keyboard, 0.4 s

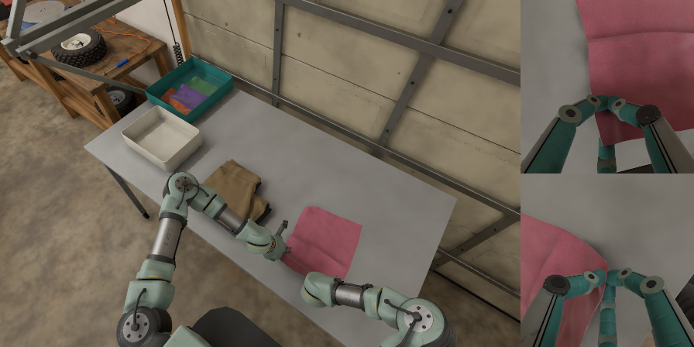R 244 1067 228, 38 91 17, -55 37 -75, 0, tips 0 -9 145, 6 3 144, -5 4 144. L 79 1087 379, 39 91 16, 92 -36 -18, 0, tips 0 7 148, 6 -1 148, -9 -6 149. Base. Camera 1959, 0 83 56, 100 0 0

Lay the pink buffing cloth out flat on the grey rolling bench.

R> a14 f17 s19 k1 q1 j2 L> a11 f12 s16 k1 j1 z2
